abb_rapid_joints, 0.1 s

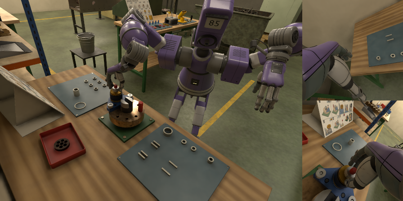R joints -4 145 38 92 104 -103 133, 512 -331 152, 0 0 -100, -19 -98 0, 35, tips 15 21 125, 25 72 126, 7 72 126, -10 41 59. L joints 21 129 42 109 109 -69 44, 487 240 256, 0 0 -100, -100 0 0, 96, tips 15 12 123, 21 -106 124, 4 -106 125, -13 -107 122. Torso joints 318. Base. Camera 1113 24 604, -77 -23 -60, -34 94 8
T_ROB_R: MoveAbsJ [-3.6,144.5,37.7,92.1,104.2,-102.9,133.3], vmax, fine, tool0;
T_ROB_R: g_MoveTo 35.3;
T_ROB_R: Set_thumb [15.0,21.5,124.5];
T_ROB_R: Set_index [24.6,71.9,125.8];
T_ROB_R: Set_middle [6.5,71.7,125.6];
T_ROB_R: Set_ring [-9.8,41.2,58.8];
T_ROB_L: MoveAbsJ [20.6,128.9,41.7,108.6,109.1,-69.2,43.7], vmax, fine, tool0;
T_ROB_L: g_MoveTo 96.0;
T_ROB_L: Set_thumb [15.0,12.0,123.1];
T_ROB_L: Set_index [21.1,-105.7,124.2];
T_ROB_L: Set_middle [4.0,-106.2,125.3];
T_ROB_L: Set_ring [-12.6,-106.9,121.5];
Set_torso [317.8];
Set_base [0.0,0.0,0.0];

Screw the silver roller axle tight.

T_ROB_R: MoveAbsJ [-2.4,143.1,37.8,94.8,101.9,-101.1,130.0], vmax, fine, tool0;
T_ROB_R: g_MoveTo 36.2;
T_ROB_R: Set_thumb [15.1,21.6,124.6];
T_ROB_R: Set_index [23.7,72.3,125.8];
T_ROB_R: Set_middle [6.5,72.1,125.6];
T_ROB_R: Set_ring [-9.8,40.3,64.3];
